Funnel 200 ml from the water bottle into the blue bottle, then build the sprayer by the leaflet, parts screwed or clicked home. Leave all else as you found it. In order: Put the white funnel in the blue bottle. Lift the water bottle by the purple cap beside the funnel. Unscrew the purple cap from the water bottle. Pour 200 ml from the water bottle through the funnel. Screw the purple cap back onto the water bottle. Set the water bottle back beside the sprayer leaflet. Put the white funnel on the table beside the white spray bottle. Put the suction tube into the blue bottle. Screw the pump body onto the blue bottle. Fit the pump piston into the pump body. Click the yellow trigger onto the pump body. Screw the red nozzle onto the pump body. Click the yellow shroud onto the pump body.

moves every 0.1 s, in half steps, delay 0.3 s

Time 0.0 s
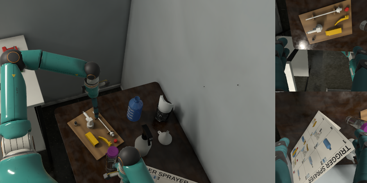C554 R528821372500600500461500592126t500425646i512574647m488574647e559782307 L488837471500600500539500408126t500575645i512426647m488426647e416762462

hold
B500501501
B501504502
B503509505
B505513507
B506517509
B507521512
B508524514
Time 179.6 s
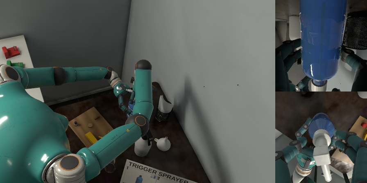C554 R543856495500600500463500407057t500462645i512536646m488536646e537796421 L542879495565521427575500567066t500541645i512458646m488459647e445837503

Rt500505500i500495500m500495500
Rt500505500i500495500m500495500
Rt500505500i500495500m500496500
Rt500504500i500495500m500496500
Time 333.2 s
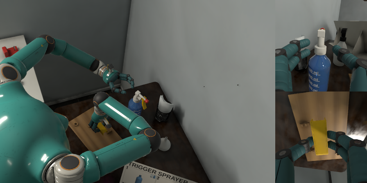C554 R504869462500600500421500438021t500480645i512517647m488518646e549792405 L530852504576490436436500424044t500531645i512470647m488470647e429811528

R560422548500496498500e494452512
R560424548500496498500e491454514
R561426550500496500500e488462517
R563434551500496500500
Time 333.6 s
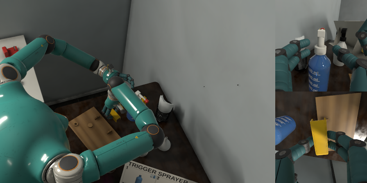C554 R517852472499600500423500437021t500480645i512517647m488518646e549782406 L530852504576490436436500424044t500531645i512470647m488470647e429811529

R568446552500494500500
R571466559500494500500
R572484563501494498500
R546496541
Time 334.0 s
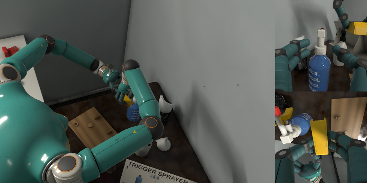C554 R531836483499600500425499434021t500480645i512517647m488518646e546775411 L530852504576490436436500424044t500531645i512470647m488470647e429811529

R518500514501498498500
hold
hold
R501510498501504498500
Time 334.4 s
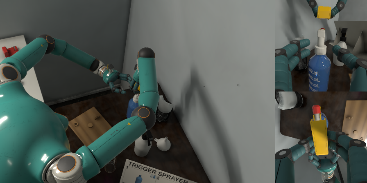C554 R543833493499600500428499431021t500480645i512517647m488518646e540776418 L530852505576490436436500424044t500531645i512470647m488470647e429811529

R501520498501508498500
R501526498500508500500
R501524498500508500500
R501514498
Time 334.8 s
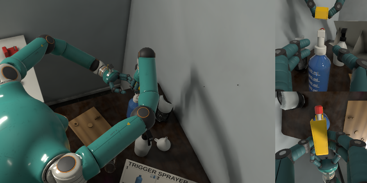C554 R544834493501600500426501432021t500480645i512517647m488518646e541777418 L530852504576490436436500424044t500531645i512470647m488470647e429811529

hold
R500500500
hold
hold
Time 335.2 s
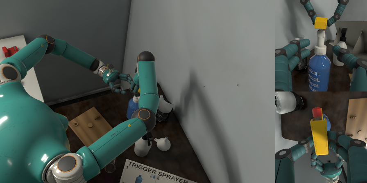C554 R544838492501600501424501436021t500480645i512517647m488518646e541779417 L530852504576490436436500424044t500531645i512470647m488470647e429811529

R500502502500498500500
R500504502500494500500
R500508502
R500510500
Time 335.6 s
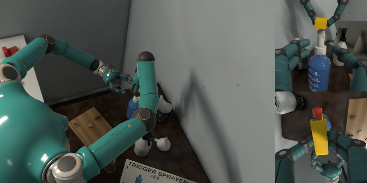C554 R544838492501600501424501435021t500480645i512517647m488518646e541779417 L530852504576490436436500424044t500531645i512470647m488470647e429811529

R500510500e500498500
R500510500
R502510500
R502510500
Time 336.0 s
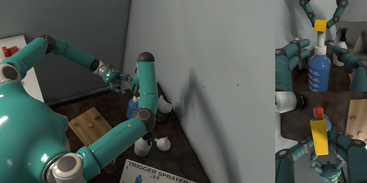C554 R544840493501600501425501434021t500480645i512517647m488518646e541779418 L530852504576490436436500424044t500531645i512470647m488470647e429811529

R502510500
R500510500
R500512500
R500510500
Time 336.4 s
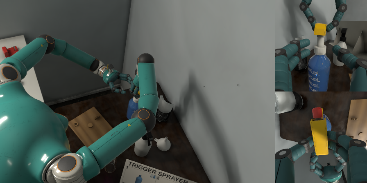C554 R544842492501600501425501434021t500480645i512517647m488518646e541780417 L530852504576490436436500424044t500531645i512470647m488470647e429811529

R500510500
R500510502
hold
R500504500
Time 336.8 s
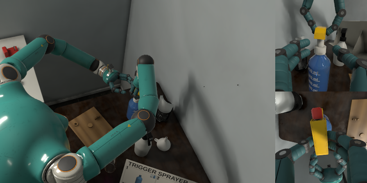C554 R544844492501600501425501434021t500480645i512517647m488518646e541781418 L530852504576490436436500424044t500531645i512470647m488470647e429811529

hold
hold
R500500500
hold
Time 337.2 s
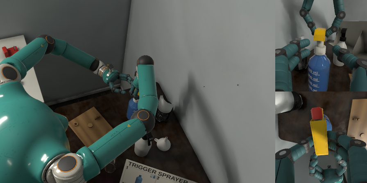C554 R544845493501600501425501434021t500480645i512517646m488518646e541782418 L530852504576490436436500424044t500531645i512470647m488470647e429811529

hold
hold
Rt500514495i500489496m500490497
Rt500506499i500495499m500496499
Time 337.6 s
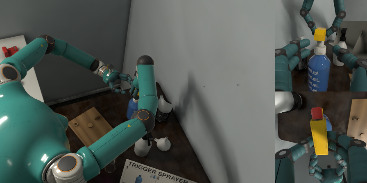C554 R544845493501600500425501434021t500480645i512517646m488518646e541782418 L530852504576490436436500424044t500531645i512470647m488470647e429811529

Rt500499500i500501500m500501500
Rt500498500i500502500m500502500
Rt500497500i500503500m500503500
Rt500496500i500504500m500504500
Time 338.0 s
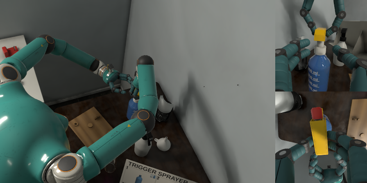C554 R544845493501600501425501434022t500479646i512517647m488519646e541782418 L530852504576490436436500424044t500531645i512470647m488470647e429811529

Rt500490500i500512500m500510500
Rt500489500i500514500m500512500
hold
hold
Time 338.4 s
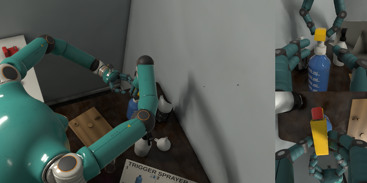C554 R544845493501600501425501434031t500475646i512522647m488523646e541782418 L530852504576490436436500424044t500531645i512470647m488470647e429811529

hold
Rm500501500
R500498500t500499500m500502500
R500474500 L492490508
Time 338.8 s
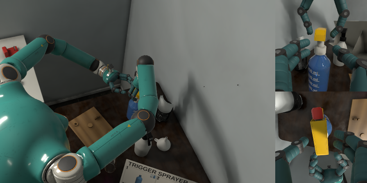C554 R544845493501600501425501434051t500465646i512534647m488533646e541782418 L530852504576490436436500424044t500531645i512470647m488470647e429811529

R502444500t500498500i500501500 L480478519
R499426496 L474468522
R493428489 L474468520
R486432475 L477466518
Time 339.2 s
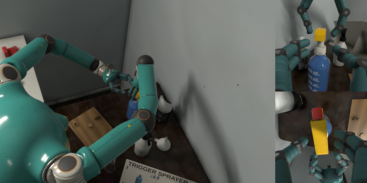C554 R544841493501600501425501434053t500465645i512535647m488535646e541779417 L529850506576490436436500423044t500531645i512470647m488470647e427809530

R478436458e524458462 L481462517
R471438445 L483456514
R469442439 L482456512
R478464458 L488472509
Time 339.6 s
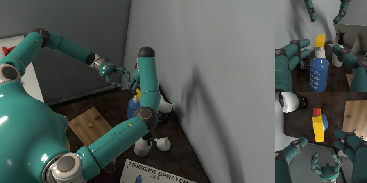C554 R542825489501600501425501434055t500463645i512535647m488535646e544770412 L524843510576490436436500423044t500531645i512470647m488470647e421802533

R492488483
hold
L500500500
hold
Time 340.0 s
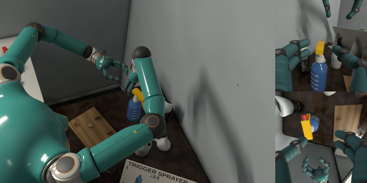C554 R536815478501600501425502434055t500463645i512535647m488535646e548765405 L521836513576490436436500423044t500531645i512470647m488470647e418798535

hold
hold
hold
hold
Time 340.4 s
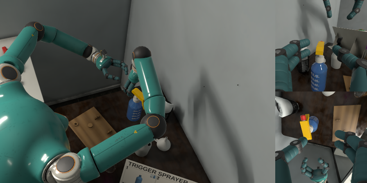C554 R537815478501600501425501434055t500463645i512535647m488535646e548766405 L521836513576490436436500424044t500531645i512470647m488470647e418798535

hold
hold
hold
hold
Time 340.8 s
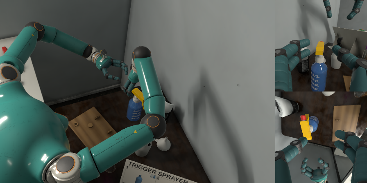C554 R537815478501600501425501434055t500463645i512535647m488535646e548766405 L521836513576490436436500424044t500531645i512470647m488470647e418798535

hold
hold
hold
hold
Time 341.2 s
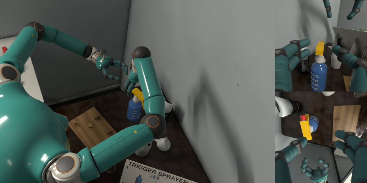C554 R537815478501600501425501434055t500463645i512535647m488535646e548766405 L521836513576490436436500424044t500531645i512470647m488470647e418798535

hold
hold
hold
hold
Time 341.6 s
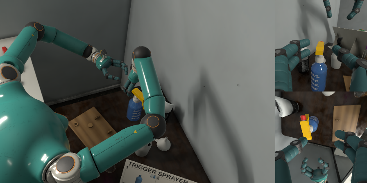C554 R537815478501600501425501434055t500463645i512535647m488535646e548766405 L521836513576490436436500424044t500531645i512470647m488470647e418798535

done
